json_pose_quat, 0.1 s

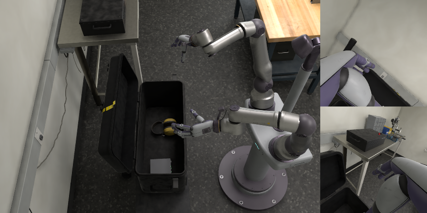R 481 -413 779, 33 -1 -94, 12 -99 5, 106, tips 16 -12 136, 28 115 137, 5 116 138, -18 116 134. L 576 33 797, 52 -81 -27, -85 -53 -6, 106, tips 17 12 136, 28 -115 137, 5 -116 138, -18 -116 134. Camera 795 831 2122, -8 -56 -82, -97 23 -6
{"right": {"position": [0.481, -0.413, 0.779], "rotation": [0.014, 0.984, 0.063, 0.169], "gripper": 0.106, "thumb": [0.016, -0.012, 0.136], "index": [0.028, 0.115, 0.137], "middle": [0.005, 0.116, 0.138], "ring": [-0.018, 0.116, 0.134]}, "left": {"position": [0.576, 0.033, 0.797], "rotation": [0.274, 0.687, -0.402, 0.540], "gripper": 0.106, "thumb": [0.017, 0.012, 0.136], "index": [0.028, -0.115, 0.137], "middle": [0.005, -0.116, 0.138], "ring": [-0.018, -0.116, 0.134]}}

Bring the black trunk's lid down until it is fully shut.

{"right": {"position": [0.522, -0.433, 0.755], "rotation": [-0.025, 0.981, 0.056, 0.186]}, "left": {"position": [0.622, 0.028, 0.777], "rotation": [0.301, 0.682, -0.410, 0.525]}}
